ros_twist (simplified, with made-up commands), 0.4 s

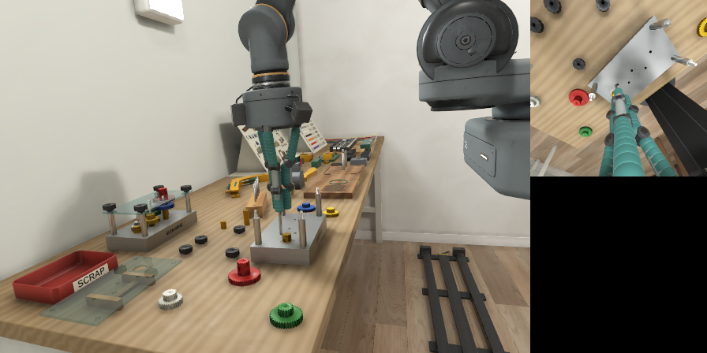R 462 65 894, 0 0 -100, 0 -100 0, 6. Base. Camera 268 638 1062, 35 -92 -19, -94 -34 -8

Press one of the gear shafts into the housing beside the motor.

twist: {linear: {x: 0.000, y: 0.000, z: -0.015}, angular: {x: 0.00, y: 0.00, z: 0.00}}
gripper: {position: 0.000}
cmd_vel: {linear: {x: 0.000, y: 0.000}, angular: {z: 0.000}}
